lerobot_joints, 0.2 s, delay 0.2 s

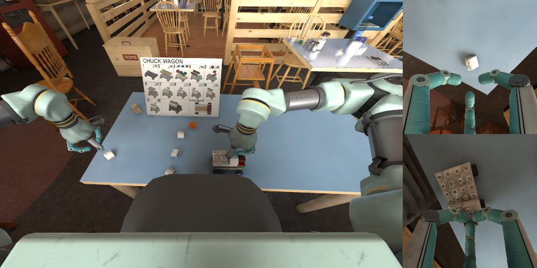R joints 94 37 -99 130 -123 100 -71, 370 -136 820, 0 0 -100, 68 -73 0, 8, tips 0 -11 132, 11 6 133, -10 7 133. L joints 107 75 -118 109 -117 93 -114, 408 442 803, 0 0 -100, -48 -87 0, 35, tips 0 26 133, 21 -12 132, -22 -13 133. Torso joints 254. Base. Head 0 52. Camera 100 1 1282, 62 0 -79, 0 -100 0
{"right_j1.pos": 93.6, "right_j2.pos": 37.1, "right_j3.pos": -99.2, "right_j4.pos": 129.9, "right_j5.pos": -122.9, "right_j6.pos": 99.6, "right_j7.pos": -71.1, "right_grip.pos": 5, "right_thumb_x.pos": 0.0, "right_thumb_y.pos": -10.8, "right_thumb_z.pos": 131.7, "right_index_x.pos": 10.8, "right_index_y.pos": 6.4, "right_index_z.pos": 132.6, "right_middle_x.pos": -10.2, "right_middle_y.pos": 6.7, "right_middle_z.pos": 132.9, "left_j1.pos": 106.8, "left_j2.pos": 75.1, "left_j3.pos": -117.6, "left_j4.pos": 108.8, "left_j5.pos": -117.4, "left_j6.pos": 92.9, "left_j7.pos": -114.1, "left_grip.pos": 24, "left_thumb_x.pos": 0.0, "left_thumb_y.pos": 25.6, "left_thumb_z.pos": 132.9, "left_index_x.pos": 21.5, "left_index_y.pos": -12.5, "left_index_z.pos": 132.5, "left_middle_x.pos": -21.9, "left_middle_y.pos": -12.8, "left_middle_z.pos": 132.8, "t1.pos": 253.6, "forward.pos": 0.0, "left.pos": 0.0, "turn_left.pos": 0.0, "pan.pos": 0.0, "tilt.pos": 51.6}

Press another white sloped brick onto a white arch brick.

{"right_j1.pos": 94.2, "right_j2.pos": 37.7, "right_j3.pos": -98.8, "right_j4.pos": 130.0, "right_j5.pos": -122.2, "right_j6.pos": 99.7, "right_j7.pos": -71.6, "right_grip.pos": 6, "right_thumb_x.pos": 0.0, "right_thumb_y.pos": -12.6, "right_thumb_z.pos": 132.6, "right_index_x.pos": 10.7, "right_index_y.pos": 6.5, "right_index_z.pos": 132.5, "right_middle_x.pos": -10.2, "right_middle_y.pos": 6.8, "right_middle_z.pos": 132.8, "left_j1.pos": 106.8, "left_j2.pos": 75.1, "left_j3.pos": -117.6, "left_j4.pos": 108.8, "left_j5.pos": -117.4, "left_j6.pos": 92.9, "left_j7.pos": -114.1, "left_grip.pos": 24, "left_thumb_x.pos": 0.0, "left_thumb_y.pos": 25.6, "left_thumb_z.pos": 132.9, "left_index_x.pos": 21.3, "left_index_y.pos": -13.0, "left_index_z.pos": 132.4, "left_middle_x.pos": -21.9, "left_middle_y.pos": -12.9, "left_middle_z.pos": 132.7, "t1.pos": 253.6, "forward.pos": 0.0, "left.pos": 0.0, "turn_left.pos": 0.0, "pan.pos": 0.1, "tilt.pos": 51.6}
